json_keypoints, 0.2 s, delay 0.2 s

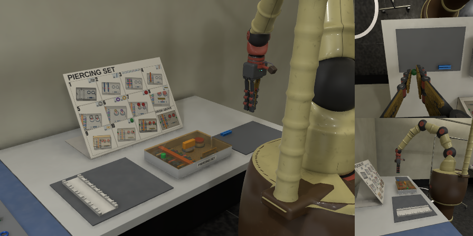R 575 -317 93, 1 0 -100, -15 99 0, 14. Base. Camera -428 726 605, 77 -52 -37, -56 -83 2
{"arm": {"points": [573.9, -316.7, 212.6, 577.5, -333.7, 92.7, 572.6, -300.2, 92.6]}, "base": [0.0, 0.0, 0.000]}

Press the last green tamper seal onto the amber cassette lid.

{"arm": {"points": [554.6, -229.2, 216.2, 557.3, -242.6, 96.1, 553.2, -215.1, 96.2]}}
